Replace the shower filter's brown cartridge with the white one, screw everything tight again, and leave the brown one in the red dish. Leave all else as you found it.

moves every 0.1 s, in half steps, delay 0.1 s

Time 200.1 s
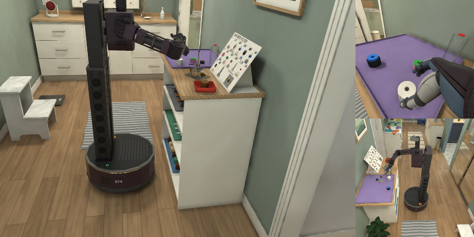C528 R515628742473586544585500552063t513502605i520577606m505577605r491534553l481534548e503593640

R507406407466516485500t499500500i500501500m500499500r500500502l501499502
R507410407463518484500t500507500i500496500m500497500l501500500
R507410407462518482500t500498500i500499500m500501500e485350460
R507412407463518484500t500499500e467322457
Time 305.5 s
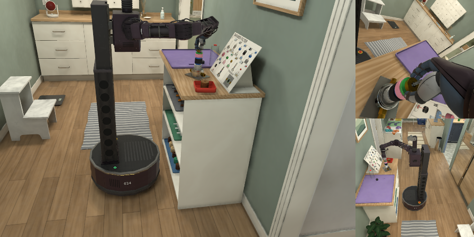C528 R541609693500600502445498584028t513518604i520560605m505559605r491534556l482533550e513565623

Rt504535485i498484495m499483493l500500498
R497498499499506498500t508549468i497474489m499475486r500500497l501500498
R497498502497544499500t508548467i497474489m499475486l501500498e481482467
R497498504497590499500t507545471i498475490m500475487r500500498l501501498
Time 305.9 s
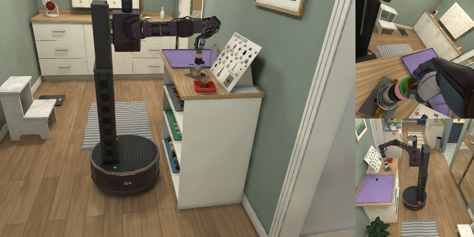C528 R541609693500600501453499588021t515523603i518557604m503557604r491534553l482533548e512564622

R497498504499614498500t503539479i499479493m501480491r500500498
R497498504502616499500t500532485i495486496m502484494r500500498l500500498e456452447
R497498504502606499500t499527489i495490497m502487495r500500498l500500498e461430471
R499498503502596499500t498522492i498491497m503489496r500500498
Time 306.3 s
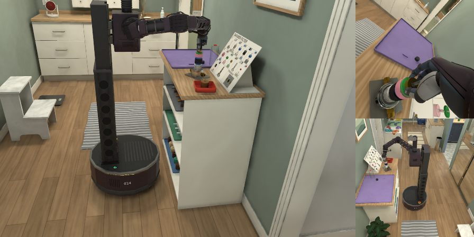C528 R542609692501600500528499596021t515523604i520556605m503557605r492534551l482533546e504554612

R497498504501588502500t497516495i499493498m502491497r500500498l500500498
R499500503501590502500t497512497i499496499m502493498r500501498e497478511
R499500503500596500500t499510498i499498500m501494499r500501498l500501498e515514515
R501500502500606500500t502512497i498497499m500490497l500501499
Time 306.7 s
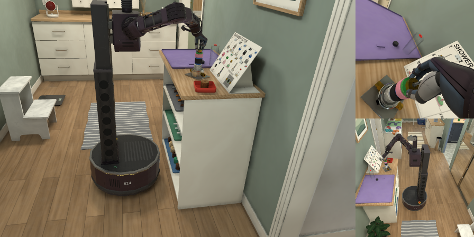C528 R542609692501600500584499555023t510522604i521556605m505560606r492535548l482534543e503548614

R501500502500616500500t503515496i498495498m500488496r500501499
R500500504500624500500t502516496i498493498l500501500e523440606
R500500504500630500500t502522492i498490497m500486494r500501499e503400645
R498500501497632499500t503528489i498487496m499483493e478388670
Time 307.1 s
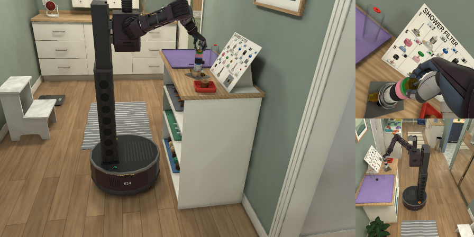C528 R542609691500600500599500484023t511522604i520556605m506559605r492535547l482535543e507538633

R499498498497632499500t504529488e470418668
R499498498497624499500i498487496m499483493e479462635
R497498499500582500500
R496498500500534500500t503526490i498488497m499484494
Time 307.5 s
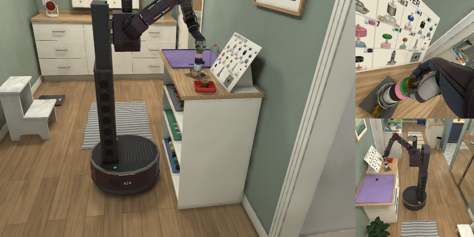C528 R542609690500600499557499418022t512523604i520556605m506559605r492536547l482535543e503528659

Rt503523491i498489497m499485494
Rt502519494i498492498m499487496
Rm500489496
R497498502500500500500t501518494
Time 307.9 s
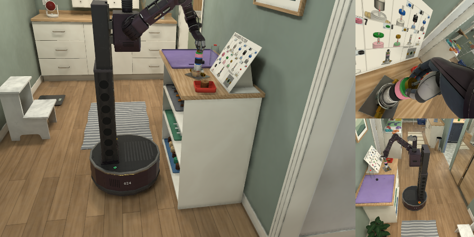C528 R542609690500600499556499417022t513522604i520556605m505559605r492536547l482535543e503528660

hold
hold
hold
R497498502500500500500
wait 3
R497500502500496500500t500513496i499494498m500491497
R496500500500486500500t500504499i500498499m500497499
R497500499500446500500t500499500i500501500m500501500
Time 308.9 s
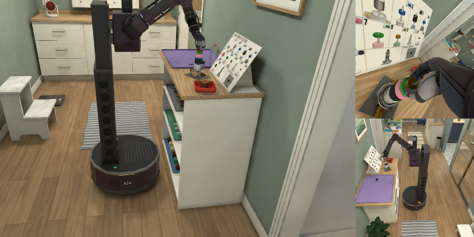C528 R542609690500600499557499418023t513522604i520557605m505559605r492536547l482535543e503528659

R497500499500402500500t500497500i500503500m500504500
R496500500501378502500t499494500i500506500m500506500e503516379
R494500501501372502500t498492500i500508500m500508500r500498502l500500502e514556348
R496498500502370499500t498493500m500505500r500498505l500498504e512588337
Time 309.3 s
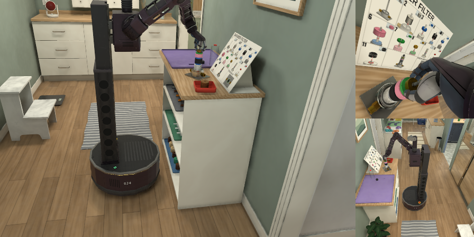C528 R542609691500600499595500470032t514518604i520561605m505563605r492536547l482535543e504531638

R500498500502372499500t499496500m500501500r500499504l501497504
R500498500502386499500t500499500r500500503l501498504
R499498503502398499500t500501500r500500502l500500502
R499498503502406499500l500500503e491544448
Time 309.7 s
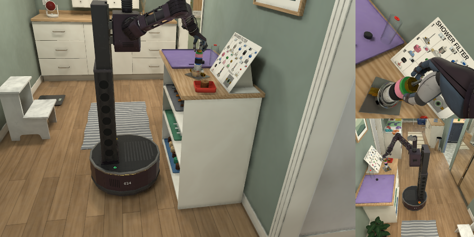C528 R542609692500600499587500550041t513512604i520566605m505566605r492534552l482533548e502543617

R500498500502408499500r500500502l500500502e502566455
R502500499502410499500e513588465
R500500500503408501500r500500502e523602485
R500500500501396502500e530596508
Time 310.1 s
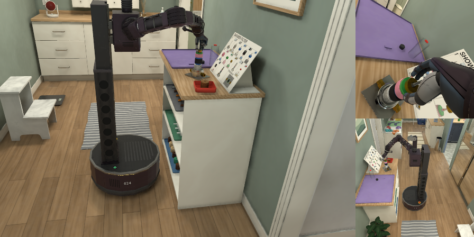C528 R542609692501600500540500591040t513513604i520566605m505566605r492534554l482533550e505558611

R500500500500384500500t500505500i500493500m500495500r500500502
R499500503502376499500i500490500e543536565
R497498504503382501500t500511500i500489500m500489500e538494577
R497498504500426500500t500507499i499498500m500496499r500500499
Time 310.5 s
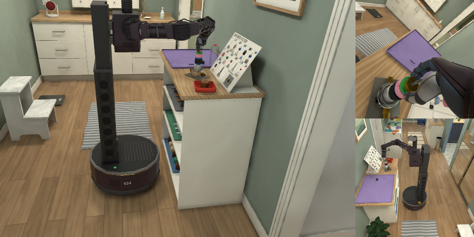C528 R541609693500600502463499593030t513517604i520559605m505561605r492534556l482533550e512567622

R498498501499472498500t502521494i499493498m500491497r500500497l500500498e510480526
Rt504539480i497482493m499483491l501500498
R497498499500514500500t506547470i497475489m499477488
R497498502499558498500i497475489m499476487r500500498l501501498
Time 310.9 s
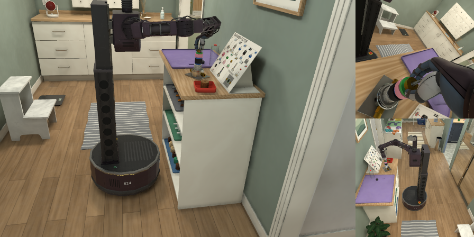C528 R541609692500600502445498583023t513523604i519558605m505558605r492534553l482533548e513564624

R497498504497600499500t506545470i498472488m500474487r500500498e461470435
R497496504500616500500t503543474i500473489m500477489r500500498l500500498
R497496504502614499500t500538479i501478492m500480491r500500498l500500498e457440455
R497498504502604499500t499533484i499482494m500483493r500500498
